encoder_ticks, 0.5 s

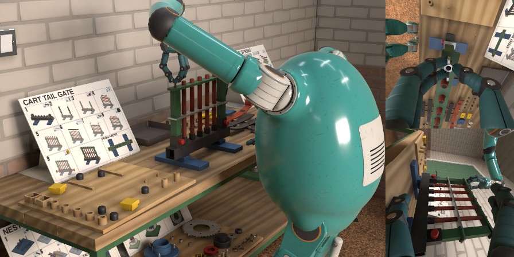R joints 69 81 -124 117 45 70 -10, 287 -174 962, 23 95 21, -24 -16 96, 126, tips 0 -75 146, 12 74 147, -12 74 147. L joints 125 57 -89 93 -59 93 69, 438 118 1166, 0 1 -100, 99 15 0, 6, tips 0 12 145, 12 -10 146, -12 -10 146. Torso joints 481. Base. Camera -721 1568 1523, 58 -77 -28, -80 -60 -1
2838,2966,635,3374,2560,2847,1929,126,0,-75,146,12,74,147,-12,74,147,3474,2698,1038,3108,1380,3102,2837,6,0,12,145,12,-10,146,-12,-10,146,481,0,0,2048

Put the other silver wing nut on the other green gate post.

2838,2966,635,3374,2560,2847,1929,126,0,-75,146,12,74,147,-12,74,147,3470,2698,1036,3112,1377,3097,2838,0,0,4,142,12,-3,143,-12,-4,143,481,0,0,2048
